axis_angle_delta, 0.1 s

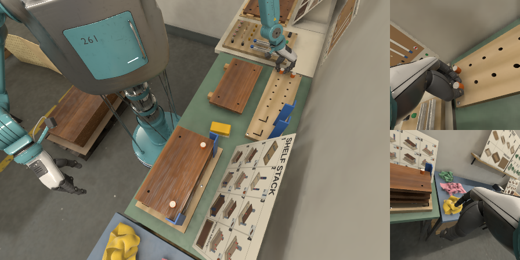R 437 -230 221, 2 25 -97, 100 5 3, 50, tips 15 2 124, 15 91 126, 6 43 74. L 212 695 47, 0 0 -100, -52 -85 0, 13, tips 15 -31 124, 24 -59 125, 7 -59 125. Base. Camera 715 79 808, -44 12 -89, 38 92 -6

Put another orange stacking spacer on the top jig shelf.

right position: 0.0 0.0 0.0; gripper: 4.9; thumb: 0.0 0.0 0.0; index: 0.1 0.0 -0.1; middle: 0.0 0.0 0.0
left position: 0.0 0.0 1.0; rotation: -0.68 0.14 0.72 0.1; gripper: 0.0; thumb: 0.0 -0.7 -0.2; index: -0.1 0.3 -0.1; middle: 0.0 0.3 -0.1
base: 0.0 0.0 0.0
